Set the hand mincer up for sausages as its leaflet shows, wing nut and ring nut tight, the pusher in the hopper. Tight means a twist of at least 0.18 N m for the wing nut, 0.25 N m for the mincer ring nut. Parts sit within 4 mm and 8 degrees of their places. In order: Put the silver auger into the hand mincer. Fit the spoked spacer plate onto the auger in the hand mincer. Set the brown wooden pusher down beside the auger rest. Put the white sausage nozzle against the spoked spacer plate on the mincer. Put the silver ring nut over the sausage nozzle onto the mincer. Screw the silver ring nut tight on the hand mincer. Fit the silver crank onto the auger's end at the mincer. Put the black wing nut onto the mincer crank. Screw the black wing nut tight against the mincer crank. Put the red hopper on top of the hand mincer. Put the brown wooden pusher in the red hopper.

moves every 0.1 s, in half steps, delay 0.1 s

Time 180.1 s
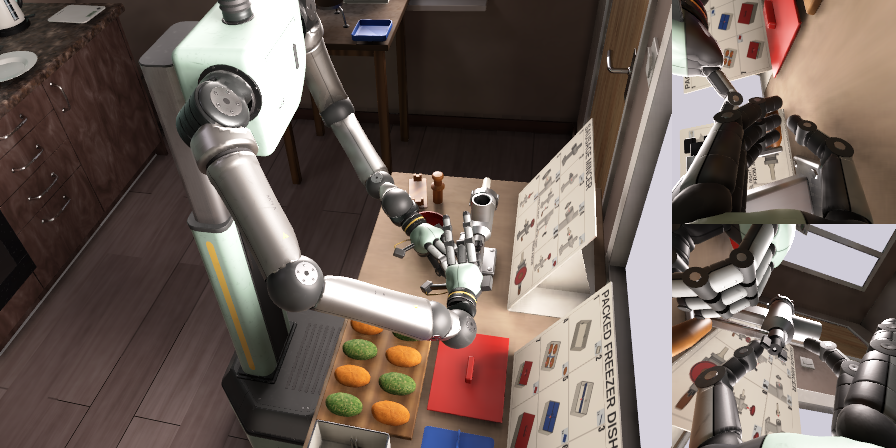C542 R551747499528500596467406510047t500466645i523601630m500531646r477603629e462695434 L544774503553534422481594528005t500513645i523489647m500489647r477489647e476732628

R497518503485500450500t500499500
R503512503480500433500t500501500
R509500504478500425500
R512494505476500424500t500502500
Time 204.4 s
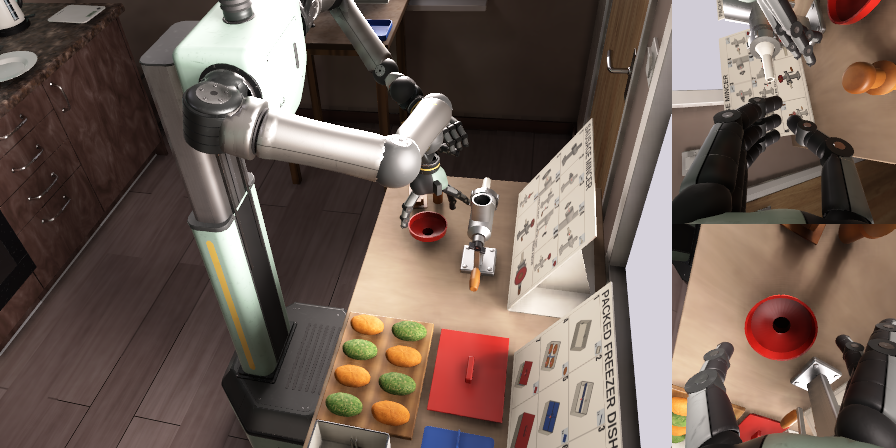C542 R532766551500600500593500538121t500430645i523600631m500569647r477603629e510673486 L556745591552535422480594529005t500513645i523489647m500489647r477489646e479674694

R498534499e503496512
R498526499e503498510
R497518497e502498506 L498498499
R497514497
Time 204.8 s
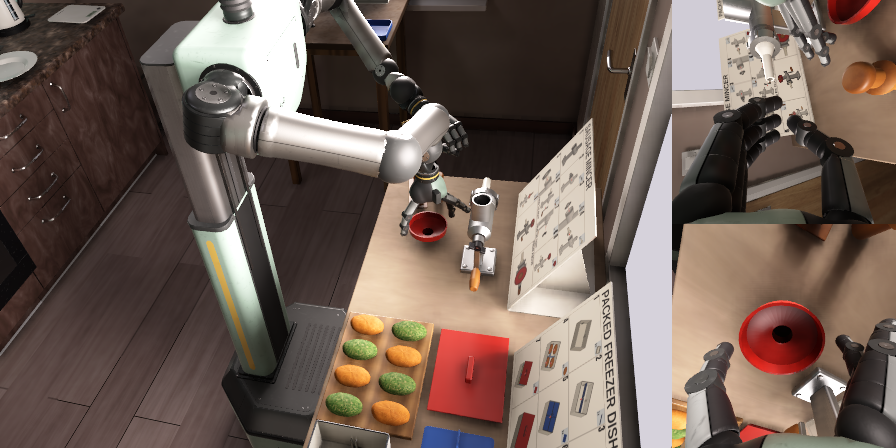C542 R531774551500600499593500538121t500430645i523600631m500569647r477603629e510672488 L556745591552535422480594529005t500513645i523489647m500489647r477489646e479674694

R498508499
hold
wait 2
R498500501t500504500i500502498m500497500
R498502501t500507500m500494500
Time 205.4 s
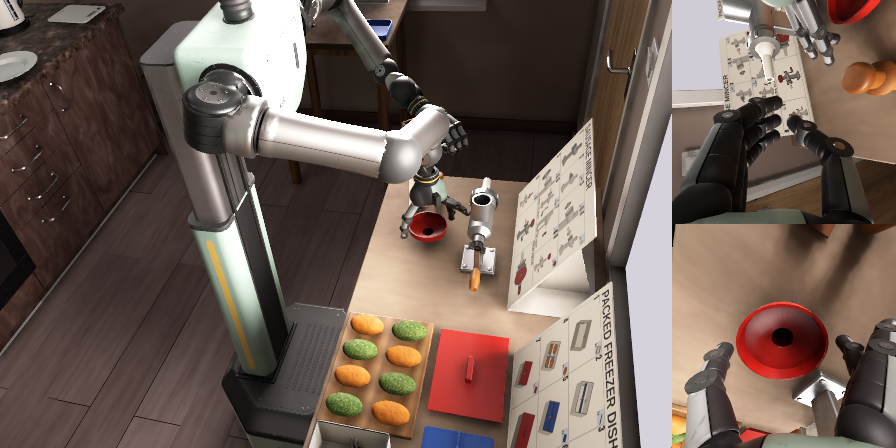C542 R531775551500600500593500538121t500430645i523600631m500569647r477603629e510673488 L556745591552535422480594529005t500513645i523489647m500489647r477489646e479674694

R498502499502500499500t500510500m500491500
R498500499t500510500i500503497m500490500
Rt500508500m500490500
R498498499500498500500t500506499m500491499
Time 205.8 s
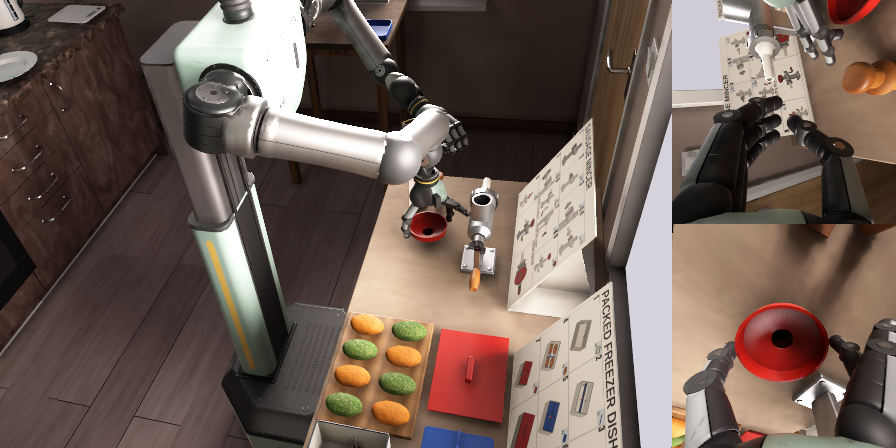C542 R531776551500600500593500538102t500439645i523599632m500559647r477603629e510673488 L556745591552535422480594529005t500513645i523489647m500489647r477489646e479674694

Rt500505499m500496499
Rt500497501i500503497m500496501r500499501
Rt500502502i500500499m500489502r500496504
Rt500507502i500497503m500482501r500494505
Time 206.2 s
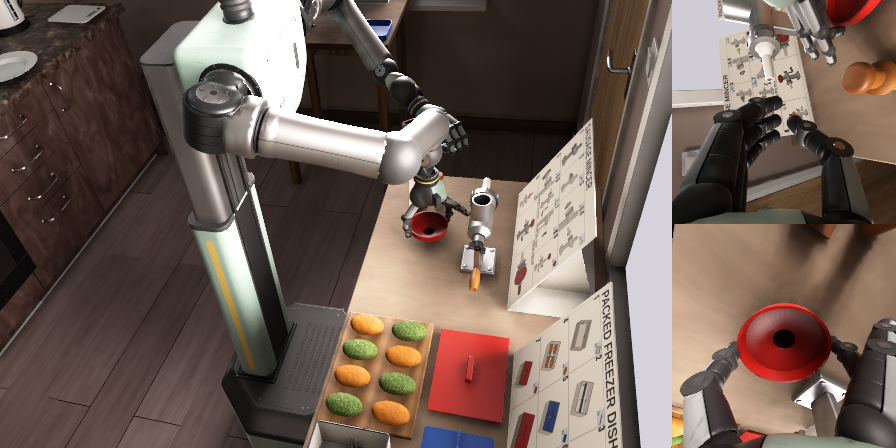C542 R531776551500600500592500538096t500442645i523599632m500555646r477603629e510673488 L556745591552535422480594529005t500513645i523489647m500489647r477489646e479674694

R498496499t500509501i500495504m500486500r500494505
R498486499t500514500i500495504m500483499r500494505
R498472499i500495503r500494505
R498458499i500496503m500482499r500493505e507470496
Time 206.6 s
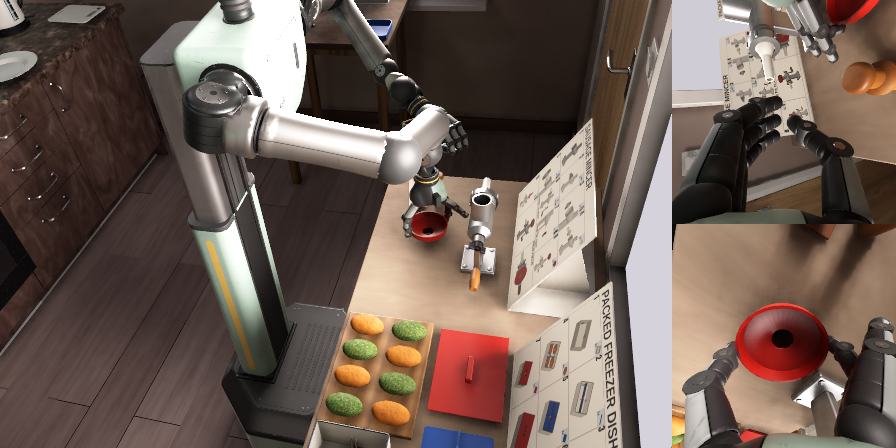C542 R531774551500600500592500538093t500441646i523594637m500552647r477596634e510673488 L556745591552535422480594529005t500513645i523489647m500489647r477489646e479674694

R501442498502502499500t500511501m500481500r500494504e512448497
R510418491501506498500e510434485
R519398487503510495500r500495503e508412477
R524390481504512493500e502406470
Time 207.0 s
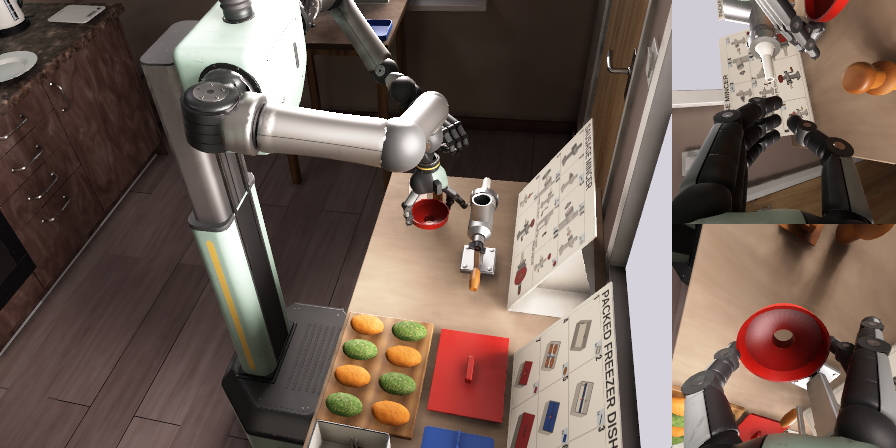C542 R533762551501600501593499537093t500443645i523589640m500553647r477589640e512663485 L556745591552535422480594529005t500513645i523489647m500489647r477489646e479674694

R527388476504512493500r500495503e497400472
R530392471503512495500e491402475
R534398466503508497500e486408477
R542402456502504499500e481420474
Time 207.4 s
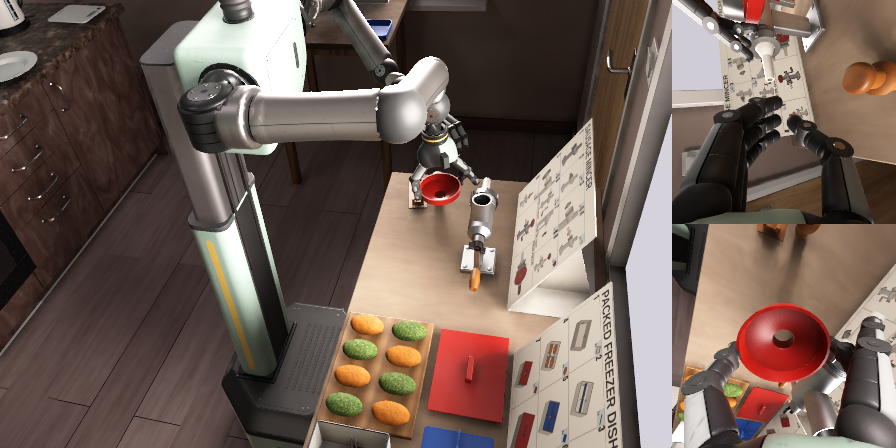C542 R539738546507600503596493528093t500443645i523589640m500553647r477584643e512641479 L556745591552535422480594529005t500513645i523489647m500489647r477489646e479674694

R545412445e479434477
R552426432497496503500e477434485
R557440425495490505500e482444494
R549460429496488507500e490468503
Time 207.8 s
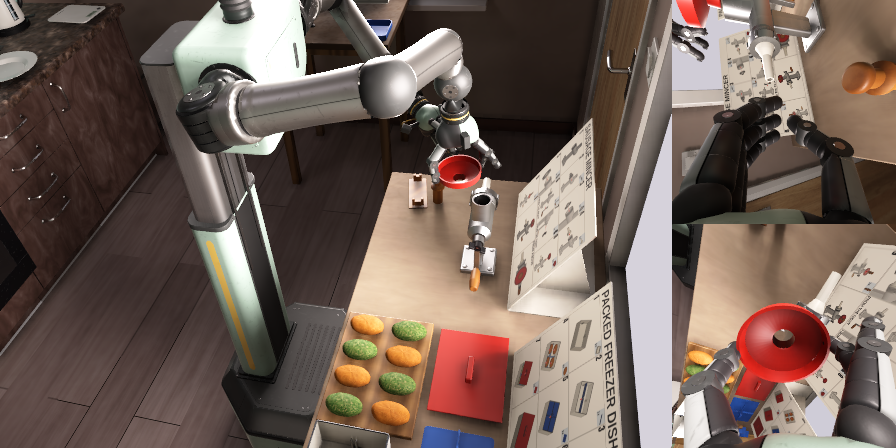C542 R551718533506600503595494529093t500443645i523589640m500553647r477584643e506622473 L556745591552535422480594529005t500513645i523489647m500489647r477489646e479674694

R540480440496488507500
R528496455495490505500
R517502471497492503500
R507508486499496502500
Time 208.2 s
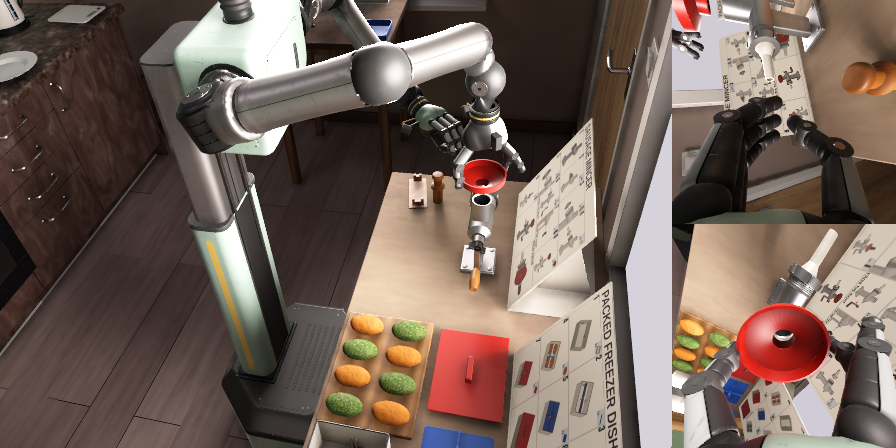C542 R559714522501600501593499536093t500443645i523589640m500553647r477584643e505620474 L556745591552535422480594529005t500513645i523489647m500489647r477489646e479674694

R498512494
R496508499
hold
hold
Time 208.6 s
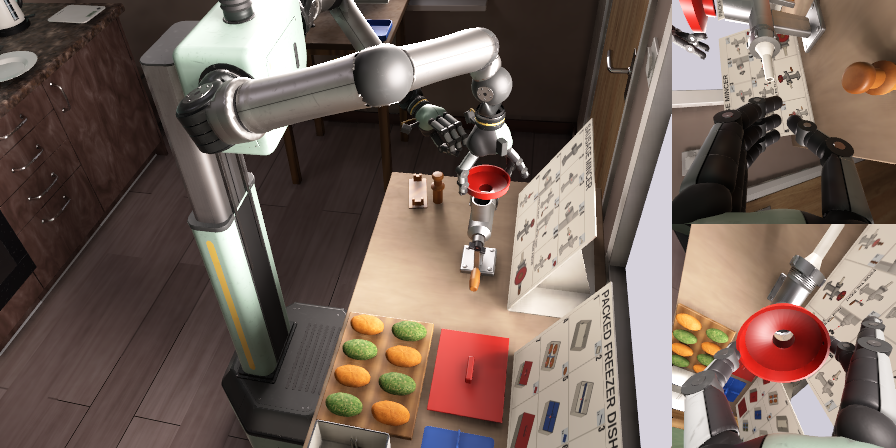C542 R560717520500600500592500538093t500443645i523589640m500553647r477584643e506622474 L556745591552535422480594529005t500513645i523489647m500489647r477489646e479674694

hold
R496502501
R493504504
R491504504
R493504504501500502500
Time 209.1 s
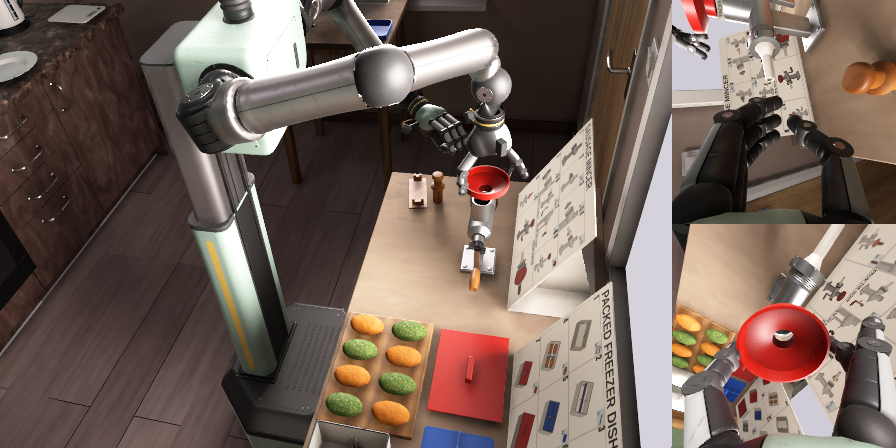C542 R560717521500600500592500538093t500443645i523589640m500553647r477584643e506622474 L556745591552535422480594529005t500513645i523489647m500489647r477489646e479674694

R494506502
R496508499
R498510499
R498510499
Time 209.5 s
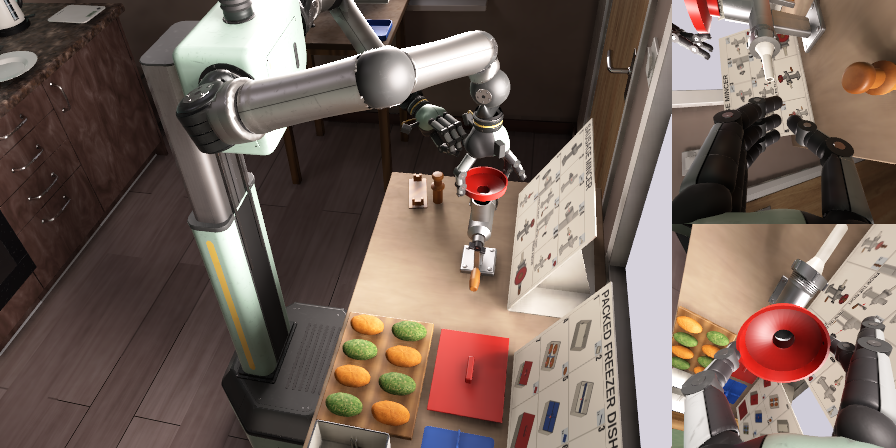C542 R559719522499600500592501538093t500443645i523589640m500553647r477584643e507623475 L556745591552535422480594529005t500513645i523489647m500489647r477489646e479674694

R498508499
R498508499
R496508499
R498510499
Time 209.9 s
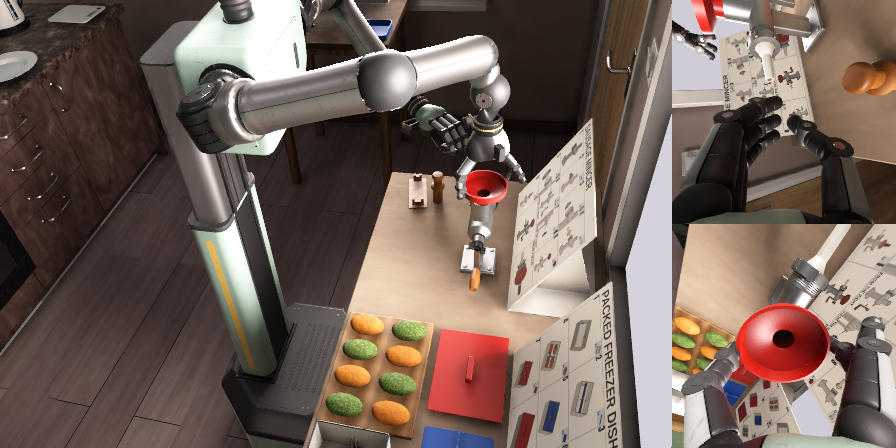C542 R559721522499600500592501538093t500443645i523589640m500553647r477584643e507625475 L556745591552535422480594529005t500513645i523489647m500489647r477489646e479674694

R498510499
R498510499
R498508499
R498508499
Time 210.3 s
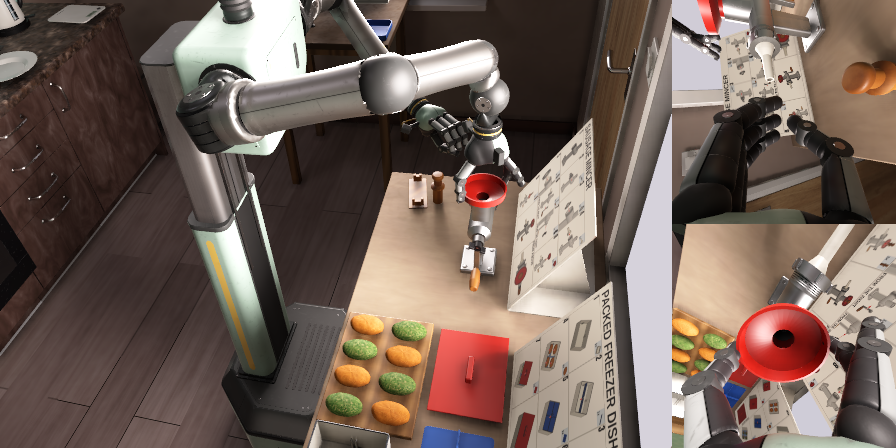C542 R559724522499600500593501538093t500443645i523589640m500553647r477584643e508626475 L556745591552535422480594529005t500513645i523489647m500489647r477489646e479674694

R498510499
R498510499
R498498499
hold
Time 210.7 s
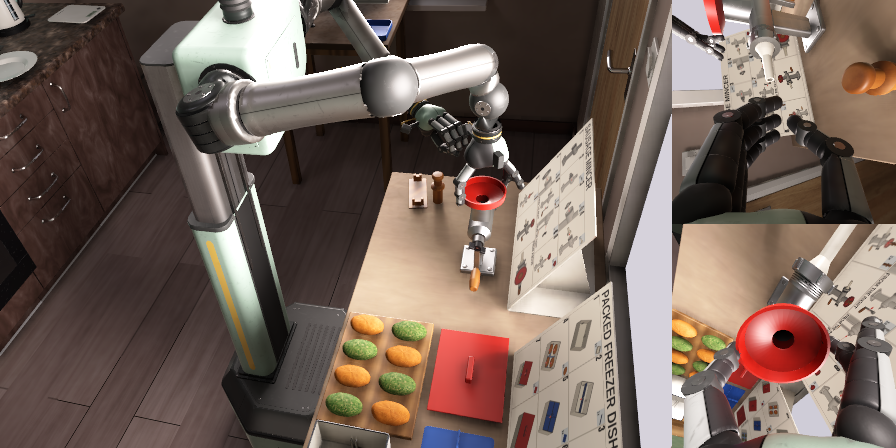C542 R559726522499600500593501538093t500442645i523589640m500553647r477584643e508627475 L555745591552535422480594529005t500513645i523489647m500489647r477489646e479674694

hold
hold
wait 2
Rt500510501i500499500m500482500r500499500
Rt500505501m500491501
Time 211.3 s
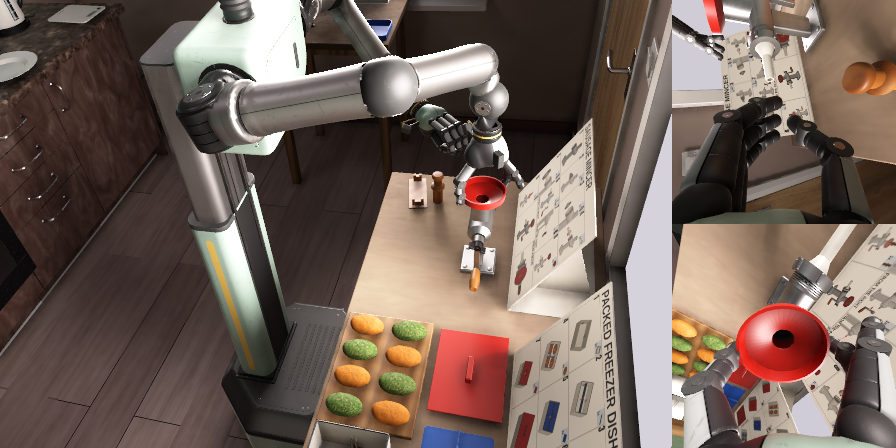C542 R559725522499600500593501538093t500442645i523589640m500553647r477583643e508627475 L556745591552535422480594529005t500513645i523489647m500489647r477489646e479674694

Rt500499500i500501500m500500501r500501500
Ri500499501m500501500
hold
R497500497t500499500i500500501m500501500
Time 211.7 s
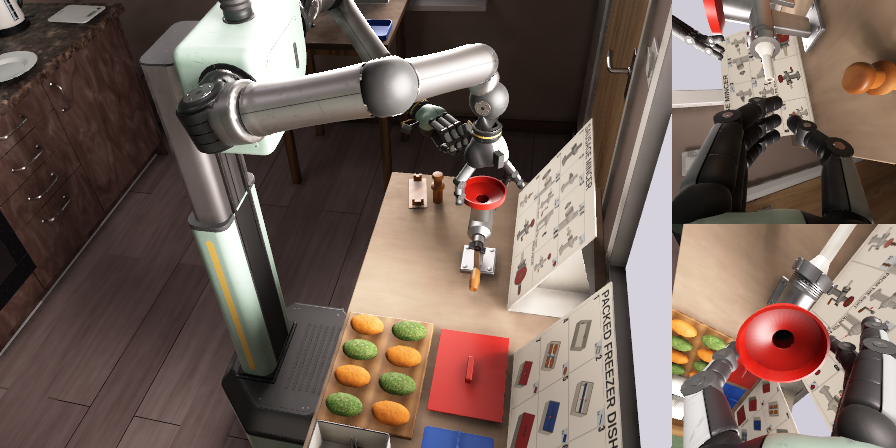C542 R559725522499600500593501538096t500441645i523588641m500555647r477585643e508627475 L556745591552535422480594529005t500513645i523489647m500489647r477489646e479674694

Rt500498500i500501499m500501500r500500499
Rt500495500i500503498m500506500r500503498
R498498499t500492500i500509494m500509500r500510493
Rt500491500i500508494m500511500r500514490
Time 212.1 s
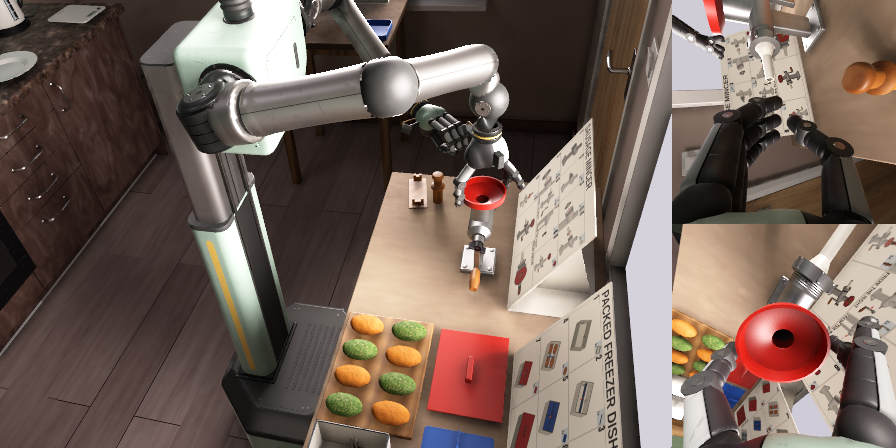C542 R559726521499600500593501538106t500436645i523590640m500560647r477587641e508627475 L556745591552535422480594529005t500513645i523489647m500489647r477489646e479674694

Rt500493500i500511491m500509500r500513490
Rr500509493
Rr500506495 Lr500499500
Lt500508503i500489503m500492503r500488504
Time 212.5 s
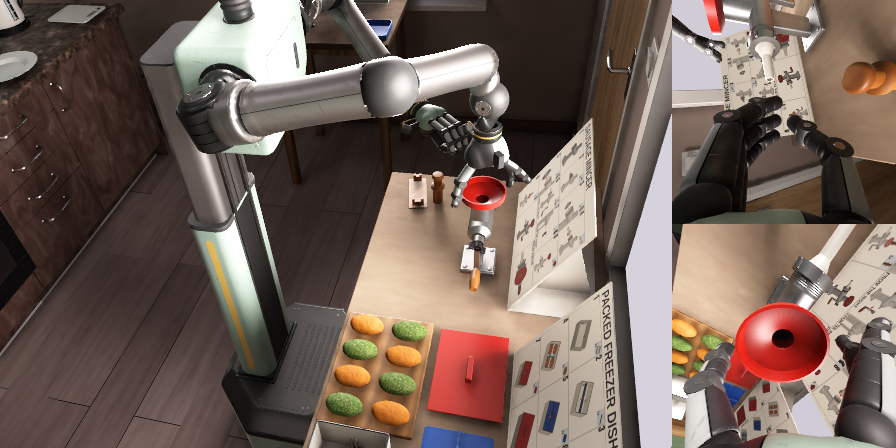C542 R559725522499600500593501538122t500429645i523595635m500569647r477600631e508627475 L556745591552535422480594529005t500513645i523489647m500489647r477489646e479674694

Ri500506495 Lt500523506i500463505m500473506r500464506
Ri500506495 Lt500549504i500438499m500454503r500429494
Ri500506494 Lt500554498i500425482m500449497r500426482
Ri500503497 Li500444478m500461494r500446478
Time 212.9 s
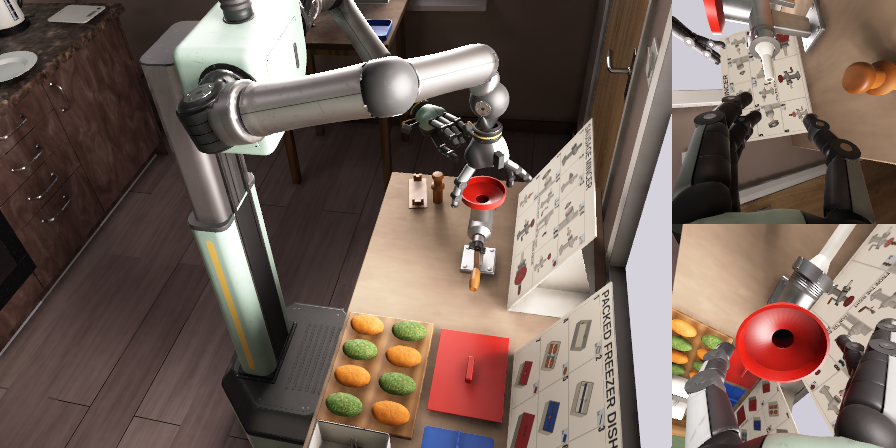C542 R559725522499600500593501538122t500429645i523600631m500569647r477602629e508627475 L556745591552535422480594529069t500542652i523442652m500456653r477438650e479674694

Ri500502498
Lt500513495i500488490r500489491
Lr500495496
R498496499i500504496 Lt500502499m500501500
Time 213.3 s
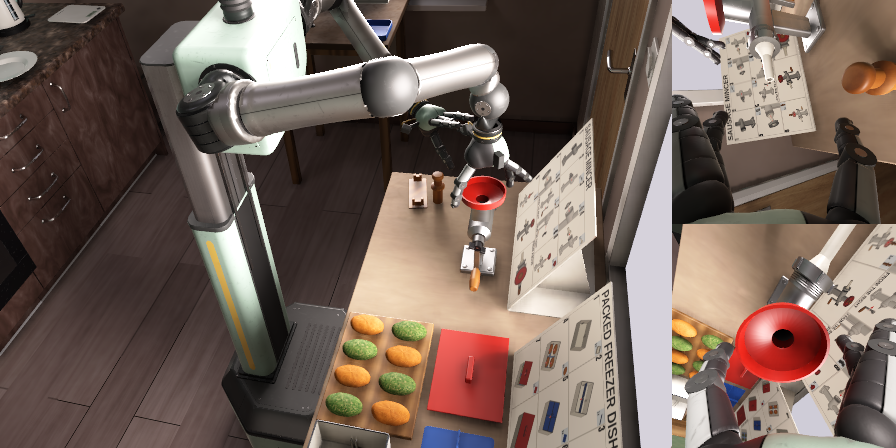C542 R559725522499600500593501538123t500429645i523600632m500569647r477602629e508627475 L556745591552535422480594529126t500573646i523400632m500427647r477399631e479674694

R498484499 L493500498507500504500t500497500m500504500
R497468497 L490500494516500512500t500492500m500508500
R493452489i500502498 L487500491526500520500t500490500m500509500
R489444474e482458486 L483504490535500524500t500490499m500510499
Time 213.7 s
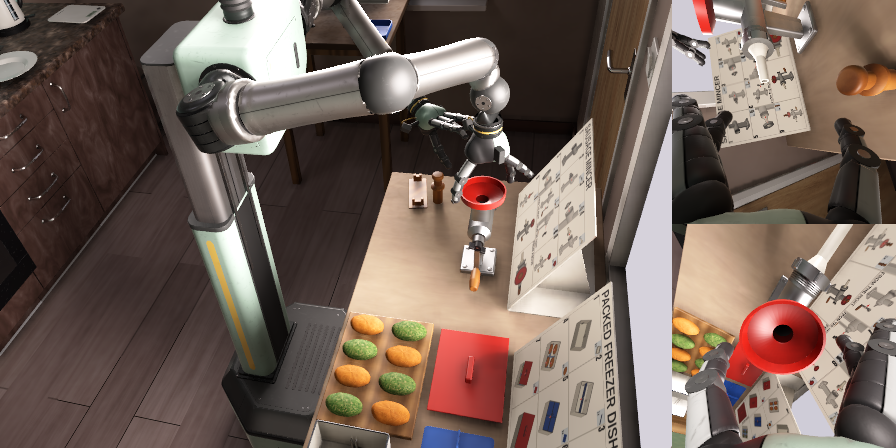C542 R559721521499600500592501538123t500429645i523600631m500569647r477602629e507626474 L555746590550544425474590536118t500569646i523402633m500433647r477397629e480672694

R479460437e468454459 L479504489540500527500t500491499m500510499
R468484401e458472428 L478504487541498530500t500493500m500510500
R463498384e453486417 L480506487541498530500t500494500m500510500
R463500386 L482506488541500529500t500494500m500511500
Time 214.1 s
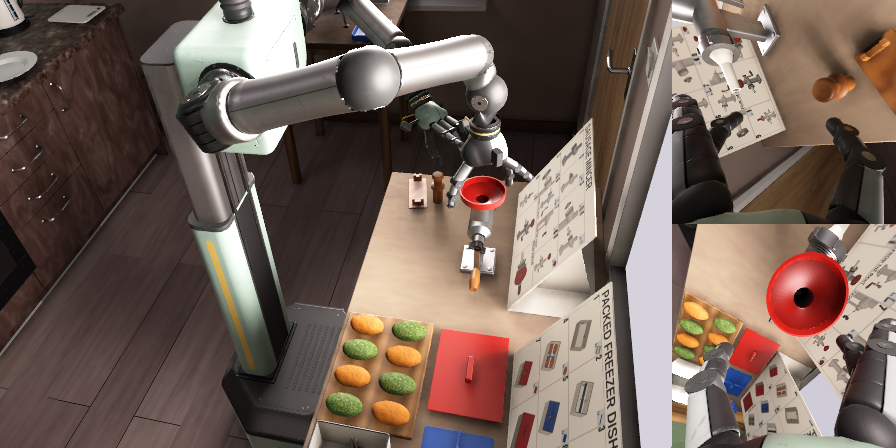C542 R555714506499600500592501538123t500429645i523599632m500569647r477602629e501617464 L550748588538573443457568559096t500559645i523402633m500446647r477397629e485672692

R464498387 L482506488541500529500t500493500m500512500
R465500391 L482508488541500529500t500492500m500512500
R469500407 L484506488538500525500t500491500m500512500e605538406
R476498432 L487502489530500519500t500491500m500505500e598490426
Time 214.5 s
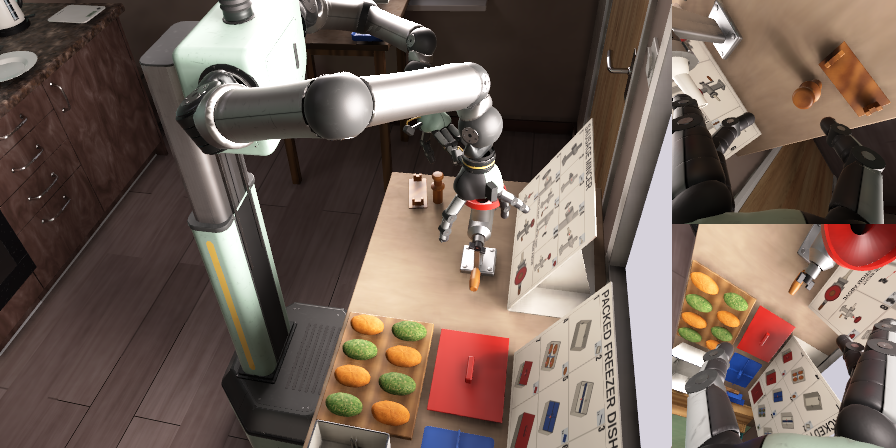C542 R548714482499600501592500538123t500429645i523599632m500569647r477602629e489617447 L547750587521592468445539574075t500552645i523402633m500460647r477397629e499687679

R481498451 L488502493525500516500t500491500m500505500e590452447
R483498459 L488504495521498515500t500491500e582436449
R485498458 L491504496521498515500t500491500m500503500e575430449
R484498455501500502500 L491504496523500515500t500495500e570434442
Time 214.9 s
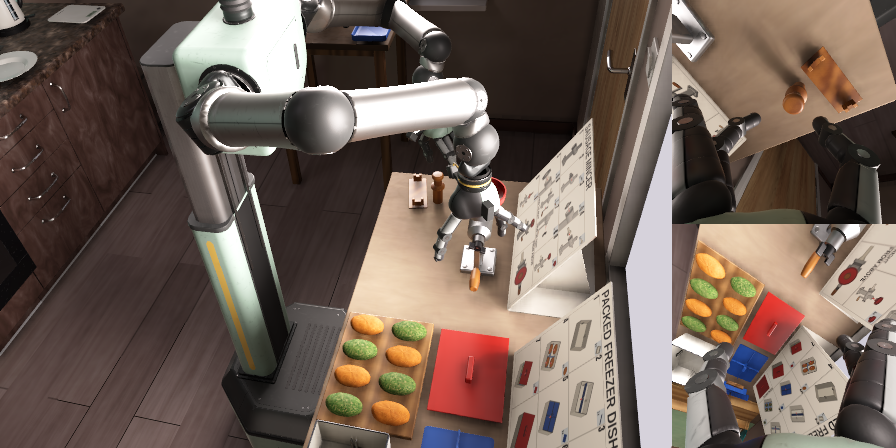C542 R544714470499600501592500538123t500429645i523599632m500569647r477602629e482617440 L544752585510598485441518579059t500542645i523402633m500465647r477397629e518680667

R485500458 L491504496520500513500t500498499i500496496m500507499e557446441
R492500477 L493504496518498512500i500495496m500501500e544458449
L494502500512498507500t500496500
L496498501505500503500t500495499i500496497m500504499e513488480
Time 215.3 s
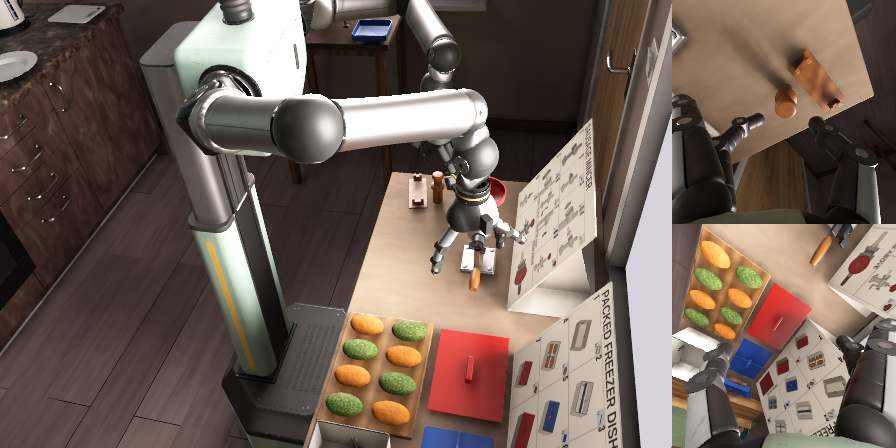C542 R543715463499600501592501538123t500429645i523599632m500569647r477602629e478617436 L543753585501600499439501579052t500539645i523401632m500469646r477397629e531667656

Lt500499500i500497497m500499500
Lt500498500m500498500
Li500499499
L498504499
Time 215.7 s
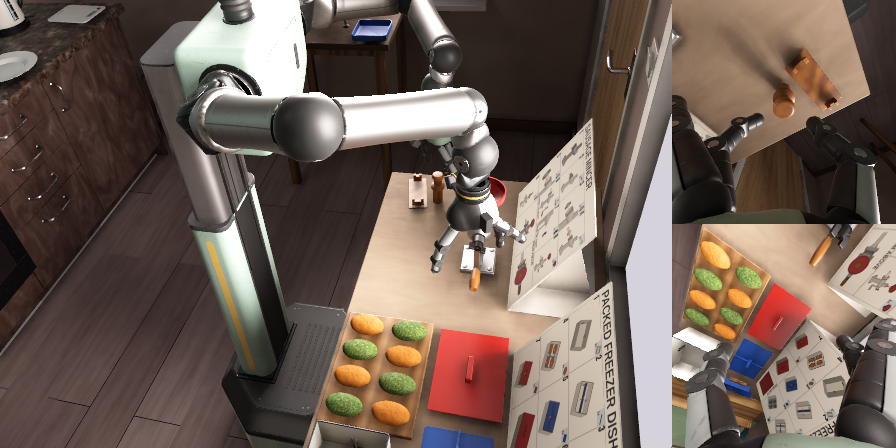C542 R543715464499600501592501538123t500429645i523599632m500569647r477602629e478617436 L543753585500600500439500580049t500535645i523398629m500468646r477397629e532666654

L496514501e500502500
L495526503e501500498
L497536503e503500495
L498538501e506498490
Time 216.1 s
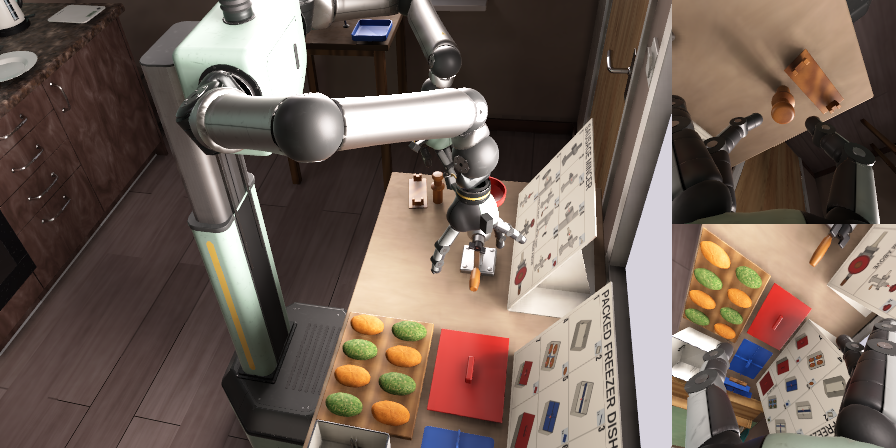C542 R543715464499600501592501538123t500429645i523599632m500569647r477602629e479617436 L542757585500600500439500580049t500534645i523397629m500467646r477397629e532666654

L498532501e506496490
L498522501e504498493
L498514501
L498510501
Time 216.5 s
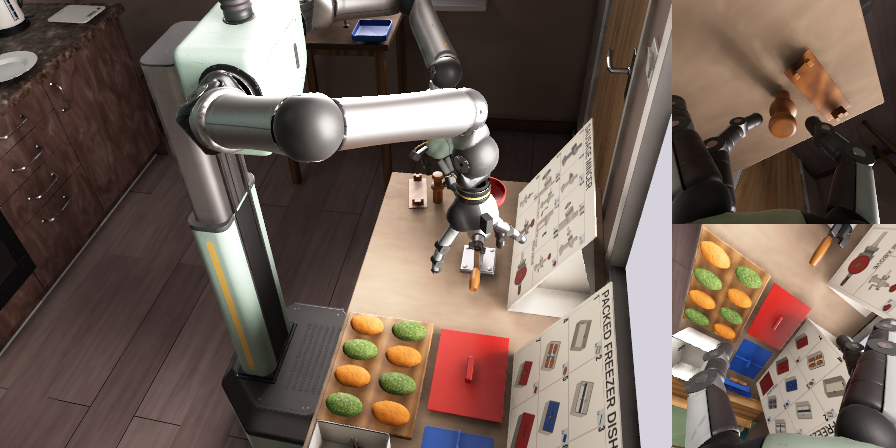C542 R543715464499600501592501538123t500429645i523599632m500569647r477602629e479617436 L542764585500600500440500580049t500534645i523397629m500467646r477397629e533665652

hold
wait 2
L498500501t500498500m500502500
L500502500t500494500m500506500
Lt500491500m500509500
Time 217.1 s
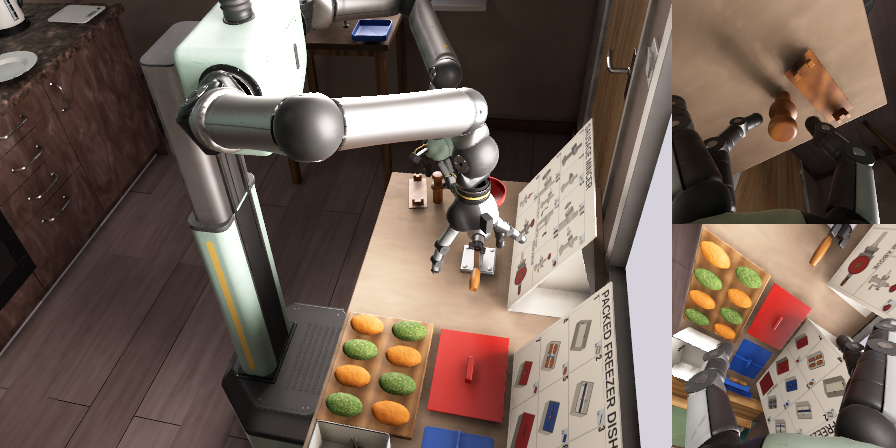C542 R543715464499600501592501538123t500429645i523599632m500569647r477602629e479617436 L542765585500600500440500580049t500534645i523397629m500467646r477397629e533666652

Lt500489500m500511500
Lt500488500m500511500
Lt500488500m500511500
Lt500499500m500502500
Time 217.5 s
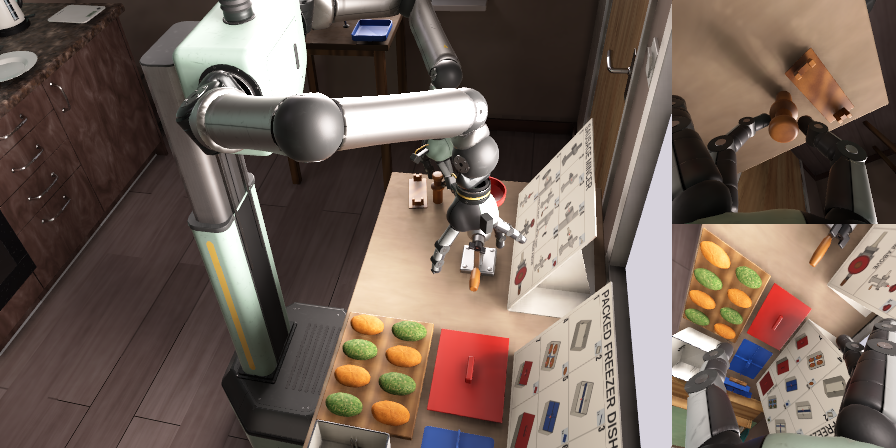C542 R543715464499600501592501538123t500429645i523599632m500569647r477602629e479617436 L543765585500600500439500580027t500524645i523397629m500479646r477397629e533666652

Lt500495498i500503502m500509497r500501501
Lt500490496i500506505m500517493r500504504
Lt500486494i500506505m500522490r500508506
Li500506505m500520491r500507506
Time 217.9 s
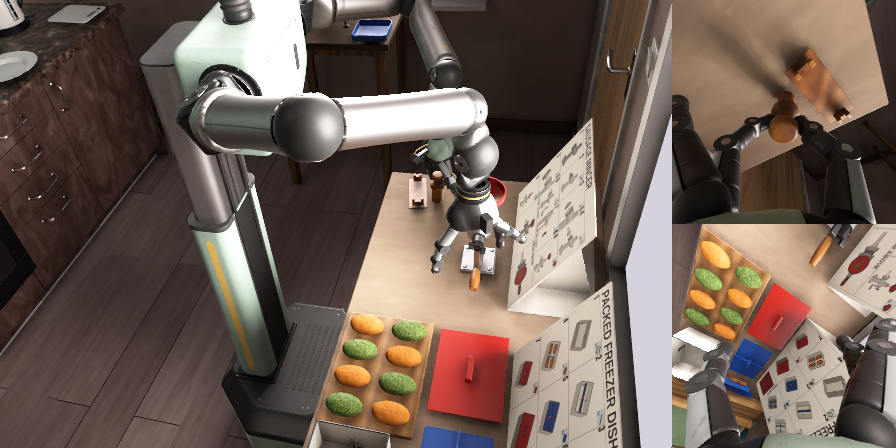C542 R543715464499600501592501538123t500429645i523599632m500569647r477602629e479617436 L543765585500600500439500580017t500519644i523400631m500484646r477399630e533666652

Lt500486495i500506505r500506505
L498496499i500507505r500507505
L498486501i500507504e505484497
L498474501i500507504m500520491e508468498
